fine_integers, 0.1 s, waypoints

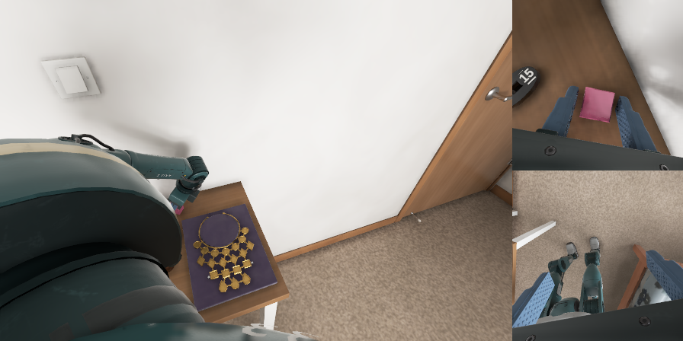R 373 -242 463, 0 0 -100, 0 -100 0, 110. L 312 618 34, -22 45 -87, 90 44 0, 45. Base. Head 42 42. Camera 91 56 671, 55 50 -67, 67 -74 0
37306,-24196,46284,-31413,-3,1,11000,31170,61828,3431,-14119,-22649,-3757,4546,0,0,0,7331,7326

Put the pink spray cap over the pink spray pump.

37305,-24200,46281,-31413,-3,3,11000,31145,61831,3446,-14249,-22599,-3804,4547,-23,8,2,7159,7328
